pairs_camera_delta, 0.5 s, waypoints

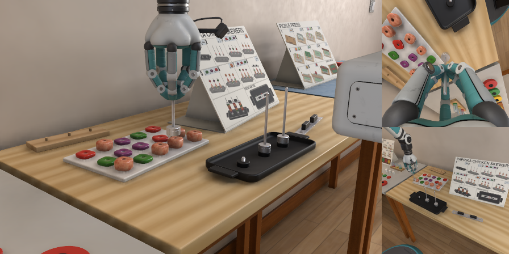R -35 -67 793, -1 96 28, -59 22 -78, 1, tips 0 -9 145, 8 -3 145, 5 7 145, -5 7 146, -8 -3 145. Base. Camera 334, 0 -96 -29

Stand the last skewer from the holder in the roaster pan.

position x=+111 y=-5 z=+24 rotation rx=+0.8 ry=-44.5 rz=-13.8 grip=-1 thumb thumb_x=+0 thumb_y=+7 thumb_z=-4 index index_x=-10 index_y=+3 index_z=-6 middle middle_x=-5 middle_y=-7 middle_z=-5 ring ring_x=+7 ring_y=-9 ring_z=-6 little little_x=+8 little_y=+4 little_z=-5 | base forward=+0 left=+0 turn_left=+0.0
